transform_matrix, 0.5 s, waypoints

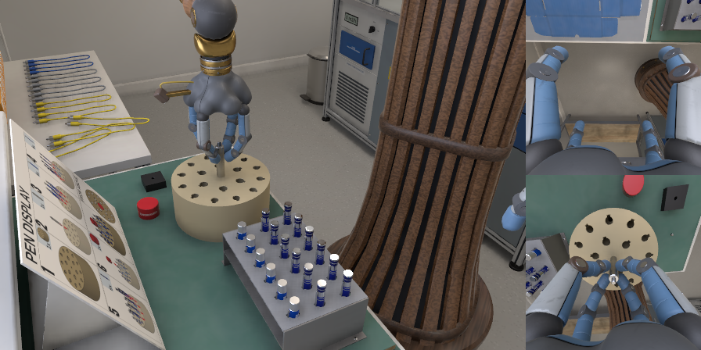R 533 -358 973, 0 0 -100, -100 -8 0, 20, tips 0 -20 179, 19 0 179, 0 20 179, -20 0 179. L 701 293 1149, 0 0 -100, 20 -98 0, 195, tips 0 110 179, 110 0 179, 0 -110 179, -110 0 179. Camera 1229 142 1482, -72 -41 -56, -50 87 1
right matrix: 0.083 -0.997 0.000 0.533 -0.997 -0.083 0.001 -0.358 -0.001 0.000 -1.000 0.973; gripper: 0.020; thumb: 0.000 -0.020 0.179; index: 0.019 0.000 0.179; middle: 0.000 0.020 0.179; ring: -0.020 0.000 0.179
left matrix: 0.980 0.201 0.000 0.701 0.201 -0.980 -0.002 0.293 -0.001 0.002 -1.000 1.149; gripper: 0.195; thumb: 0.000 0.110 0.179; index: 0.110 0.000 0.179; middle: 0.000 -0.110 0.179; ring: -0.110 0.000 0.179

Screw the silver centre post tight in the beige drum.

right matrix: 0.088 -0.996 0.002 0.533 -0.996 -0.088 0.003 -0.358 -0.003 -0.002 -1.000 0.972; gripper: 0.000; thumb: 0.000 -0.015 0.177; index: 0.011 0.000 0.177; middle: 0.000 0.013 0.177; ring: -0.013 0.000 0.177
